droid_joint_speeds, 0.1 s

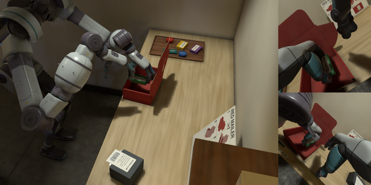R joints 73 48 -25 133 54 -101 38, 618 -201 1030, 0 0 -100, 97 25 0, 101, tips 22 -2 154, 30 118 155, 6 119 155. L joints 76 13 -47 112 19 -105 47, 708 -69 926, 0 -1 -100, -99 11 0, 85, tips 21 -3 154, 29 -108 155, 6 -108 155. Torso joints 402. Base. Camera 969 -1324 1979, -15 72 -67, 97 23 2

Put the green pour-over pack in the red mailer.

[0.00, 0.00, 0.01, 0.00, 0.00, 0.00, 0.00, 0.15, 0.000, 0.000, 0.000, 0.000, 0.000, 0.000, 0.000, 0.000, 0.000, -0.20, 0.06, -0.09, -0.05, -0.15, 0.24, 0.02, 0.41, 0.000, 0.000, 0.000, 0.000, 0.000, 0.000, 0.000, 0.000, 0.000, 0.000, 0.000, 0.000, 0.00]
